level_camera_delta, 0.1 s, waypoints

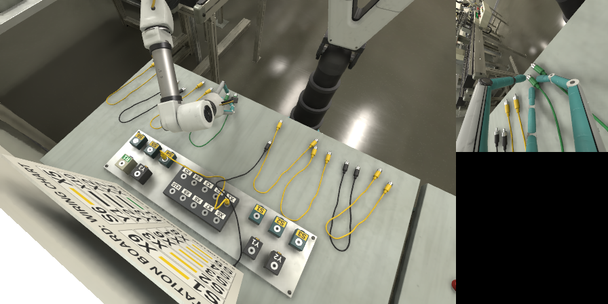R -20 670 580, 25 61 75, -20 79 -58, 25, tips 0 -22 199, 15 9 200, -15 9 199. Base. Camera 688, -2 89 46, 100 2 0

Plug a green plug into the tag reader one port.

R501501500499501500500i500500500m500501500 B501499500
